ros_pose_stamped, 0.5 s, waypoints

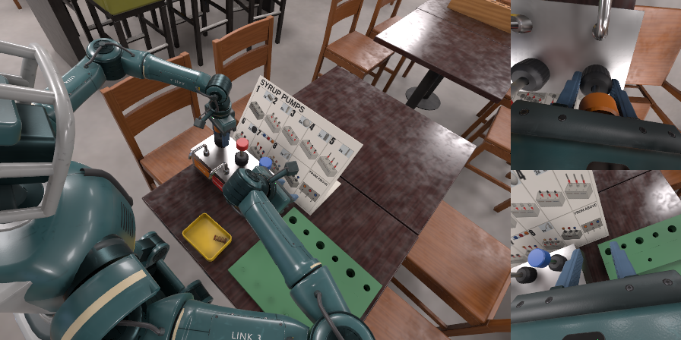R 468 -217 244, 69 -13 -71, -18 -98 0, 44. L 518 98 144, 0 1 -100, 16 99 1, 44. Base. Camera 122 -376 850, 45 35 -82, 69 -72 7
right_pose: {position: {x: 0.4685, y: -0.2173, z: 0.2439}, orientation: {x: 0.921, y: -0.083, z: 0.380, w: 0.035}}
right_gripper: {position: 0.0441}
left_pose: {position: {x: 0.5182, y: 0.0984, z: 0.1441}, orientation: {x: 0.079, y: 0.997, z: 0.003, w: 0.001}}
left_gripper: {position: 0.0441}
base: {forward: 0.0000, left: 0.0000, turn_left: 0.000}

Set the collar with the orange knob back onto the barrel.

right_pose: {position: {x: 0.4687, y: -0.2172, z: 0.2441}, orientation: {x: 0.921, y: -0.083, z: 0.380, w: 0.035}}
left_pose: {position: {x: 0.5180, y: 0.0981, z: 0.1411}, orientation: {x: 0.594, y: 0.804, z: 0.002, w: -0.002}}
left_gripper: {position: 0.0335}
base: {forward: -0.0002, left: -0.0003, turn_left: 0.000}
